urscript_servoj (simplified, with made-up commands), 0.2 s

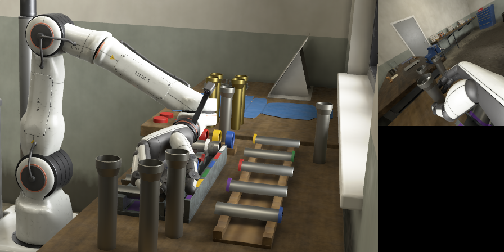R joints 3 -3 121 -100 102 158, 475 -289 89, 47 -75 -47, -85 -53 0, 39, tips 21 35 177, 34 96 178, 9 94 178, -14 57 94, -30 56 85. Torso joints 262. Camera 750 -1450 495, -20 95 -23, 97 22 5
servoj([0.0446, -0.0527, 2.1033, -1.7409, 1.7878, 2.7574])
rq_move(183)
set_thumb([0.021, 0.035, 0.177])
set_index([0.034, 0.096, 0.178])
set_middle([0.009, 0.094, 0.178])
set_ring([-0.014, 0.057, 0.094])
set_little([-0.030, 0.056, 0.085])
set_torso([0.262])

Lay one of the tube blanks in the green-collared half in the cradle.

rq_move(200)
set_thumb([0.021, 0.039, 0.177])
set_index([0.034, 0.090, 0.178])
set_middle([0.009, 0.088, 0.178])
set_ring([-0.014, 0.057, 0.093])
